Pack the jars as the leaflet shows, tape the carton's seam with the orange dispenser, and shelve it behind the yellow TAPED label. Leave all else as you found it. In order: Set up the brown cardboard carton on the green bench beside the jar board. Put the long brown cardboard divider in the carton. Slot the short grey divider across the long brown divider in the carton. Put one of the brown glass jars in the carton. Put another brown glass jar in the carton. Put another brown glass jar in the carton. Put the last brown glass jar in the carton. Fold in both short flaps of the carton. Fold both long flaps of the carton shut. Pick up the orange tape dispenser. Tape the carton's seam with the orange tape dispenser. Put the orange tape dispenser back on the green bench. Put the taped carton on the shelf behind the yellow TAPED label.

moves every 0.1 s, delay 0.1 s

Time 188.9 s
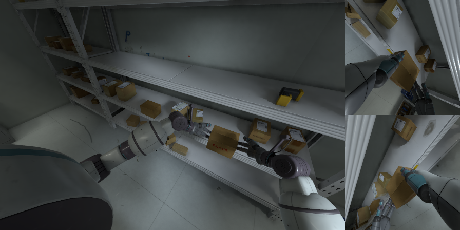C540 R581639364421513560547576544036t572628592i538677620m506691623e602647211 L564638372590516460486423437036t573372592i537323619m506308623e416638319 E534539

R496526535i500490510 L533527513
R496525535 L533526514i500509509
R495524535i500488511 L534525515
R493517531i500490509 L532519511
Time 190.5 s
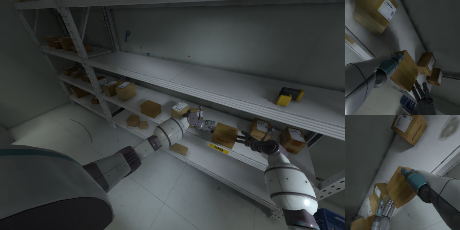C540 R601662398421513560547576545036t572628592i537676620m506691624e599637243 L584662407590517460485425436035t573372592i537323620m506309624e449635331 E534539

R490497525 L528499503i501508509
R490497524 L528499503
R489498524 L529498503
R488498523 L528498502
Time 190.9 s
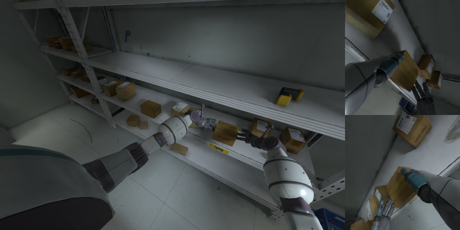C540 R606664405421513560547575546036t572628592i537677620m506691623e599632252 L589664414590516460485425436035t573372592i538323620m506309624e457632334 E534539

R487497523 L526498501i500508508
R487497522 L526499499
R487497522 L526499499
R487501520i501493508m504464529 L526503498
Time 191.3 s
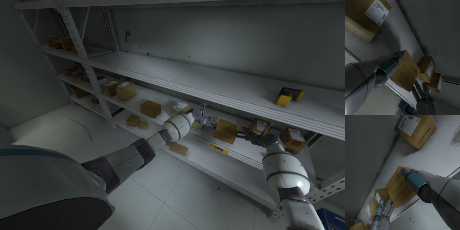C540 R610666413421514559548575546036t572628592i537677620m506691623e598626260 L593666421590517460485425435036t573372592i538323619m506309624e465628337 E534539

R486505517 L524508496
R483504512i501494508 L521505492
L518498488
R479491506i500494507
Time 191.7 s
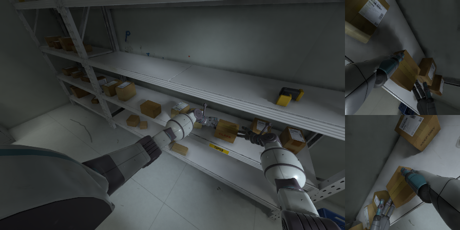C540 R611670415421514559548574547036t572628592i538678619m506692623e596622265 L595670423590517460485426435036t573372592i537322619m506309624e470627337 E534539

Ri499489511 Li501509509
Ri499493507
R479487508i499489511 Lm507536528
Ri499495505
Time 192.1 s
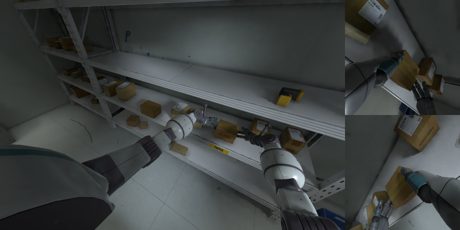C540 R612671415421514560549574546035t572628592i538676622m506690625e596622265 L595670423589518459485426434035t573372592i537323619m505309624e470627337 E534539

Ri499495504
Ri499496503
Ri499495503 Lm508535528
R474487511504491512500i499495503 L513497491489508488500i501508509
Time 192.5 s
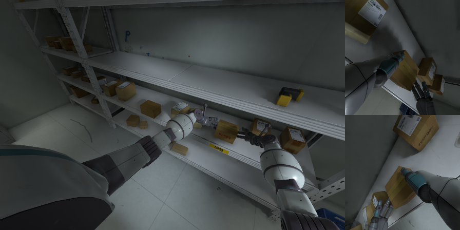C540 R612672415421514560549574546034t572628592i538676621m506690626e596622265 L595670423589519459485427434035t573372592i537323620m505309624e470627337 E534539

R470492514504491511500i498495503 L508502494488508487500i501508509
R471495515503491512500i499495504 L506506494488508487500
R475494512i500496503 L509505491i500507507
R478492509504492513500i501497503 L512502489i499506506
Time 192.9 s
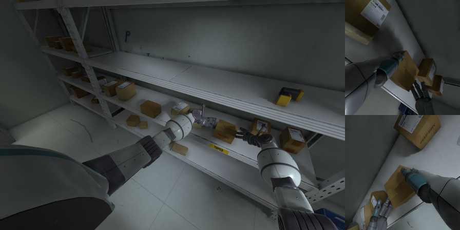C540 R609675417421517559550574546036t572628592i536678617m505691624e594620269 L592673425590515459483426435034t573372592i539324621m508309624e471627337 E534539

R480492506i501497503 L515498488
R481492505i500494507 L516498488i498506506m504534528
R482493505i500498503m504464528 L515501488
R482492506i499498503 L516501489i497506506
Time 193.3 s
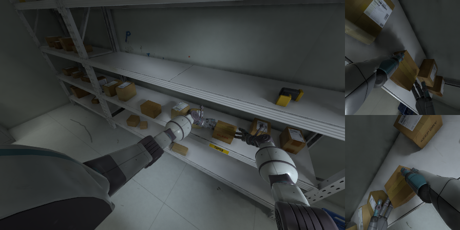C540 R609677418421518558551573546035t572628592i538676619m508690625e594619272 L592676427590514460483426435035t573372592i540323620m508309624e473627338 E534539

Ri499498504 Li496506506m503534527
Ri499499502m499469524 Li495504505m501533526
Ri500501500m497470524 Lm500532525
R482483509m495470524 L520491489i497503503m495530524
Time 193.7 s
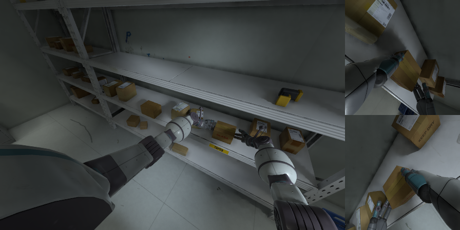C540 R610680418422519559552573545031t572628592i537675622m518685629e594619272 L591678427591515460484426435032t573372592i537326623m515313628e474627338 E534539

R487480507i500502498m491472522 L514489493m493529523
R495479502m489474521 L507488499i498502502m491528522
R502479497m487475520 L500489503491510490500i499500500m490527521
R508483491i500501499m489477519 L491492505m494526520
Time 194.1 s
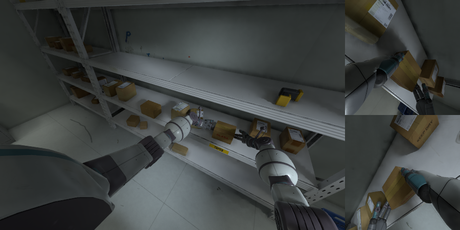C540 R611678416421515559548574546032t572628592i537677620m512684631e595619270 L589676427590512459481425437030t573372592i535328625m510315631e473625338 E534539

R511490484m493476518 L485494505i502496496m496525519
R512491483m497479515 L483493505i502496495m499523515
R512494486m499486509 L485494506i502496496m501514510
R512498488m500495503 L485499507m501505503
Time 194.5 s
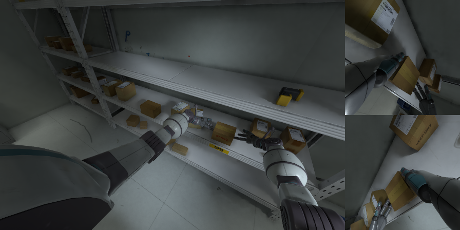C540 R617674411417509555541576550023t572628592i537677619m501665647e598615272 L583675431589506454475423441021t573372592i537324621m504337648e475620342 E534539

R510500490m500503498 L487500506m501496498
R508501490m504517488 L488499503t500501501m501482487
R501500485m505520485e506521476 L487499494m501478483e478512496
R493499478m504517486e505536459 L483498484m501482485
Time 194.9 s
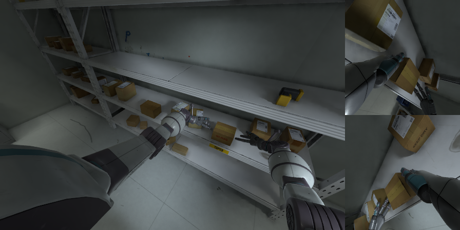C540 R620675407416506554538577551026t572628592i537677619m503671643e600617267 L577675432588503452472423443026t573372592i537322620m505329643e472620343 E534539

R484500469m502512489 L478499473t500499499m501488489
R479497463m501509491 L476496466m501492492
R476494458 L473494461
R473491455 L471492458t500501500
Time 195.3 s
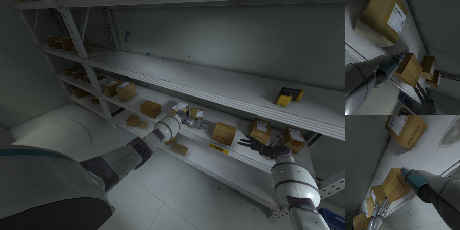C540 R614674394416507554539577551034t572628592i537677619m506688628e601636243 L569674421588504452472423443034t573372591i537322620m506312628e450634332 E534539

R471488455 L470489455t501501500
R471485455e500522443 L470486453t499500500
R471483457 L471484454
R472482458 L472483457e450504476
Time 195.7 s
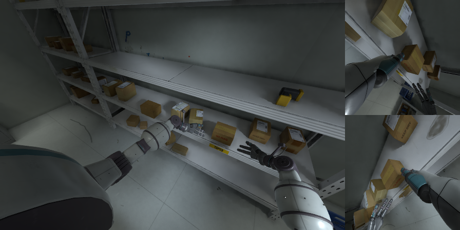C540 R602667373416507554539577551035t572628592i537677619m506690626e601646219 L555668400588504453473423442035t573372591i537322620m507311626e427641320 E534539

R475482461 L475482461e455500480
R477484465 L478484466
R483489476 L485489477
L493494490
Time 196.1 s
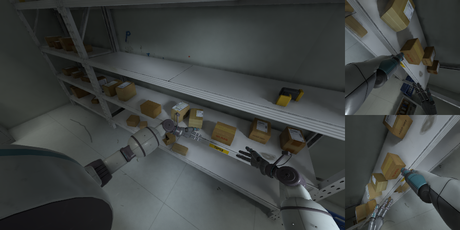C540 R593661360416507554539577551035t572628592i537677619m506690626e601649204 L547662386588504453472423443035t572372591i537323620m507311626e411641312 E534539

R499499499
R500501501
L501500500
hold
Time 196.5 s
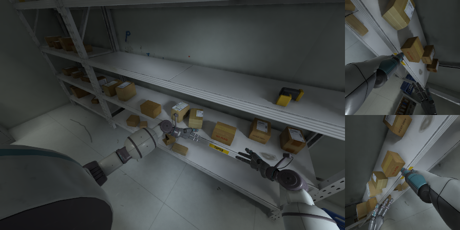C540 R592661358416506554538577551035t572628592i537677619m506690626e601649203 L546661385588503452471423443035t572372591i537323620m507311626e410641312 E534539

hold
R499499499 L500500499
hold
hold
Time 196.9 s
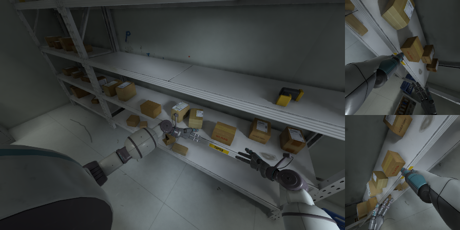C540 R592660358416506553538577552035t572628592i537677619m506690626e601649203 L546661385588503452471423443035t572372591i537323620m507311626e410641312 E534539

hold
hold
hold
hold
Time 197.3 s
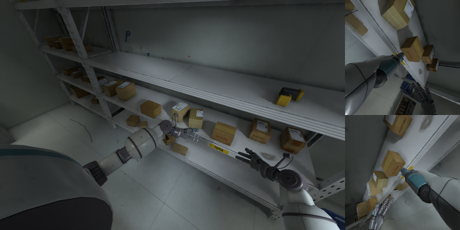C540 R592660358416506553538577552035t572628592i537677619m506690626e601649203 L546661385588503452471423443035t572372591i537323620m507311626e410641312 E534539

hold
hold
hold
hold
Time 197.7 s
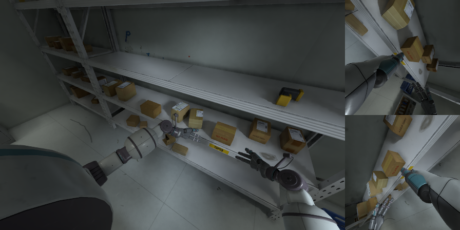C540 R592660358416506553538577552035t572628592i537677619m506690626e601649203 L546661385588503452471423443035t572372591i537323620m507311626e410641312 E534539

done
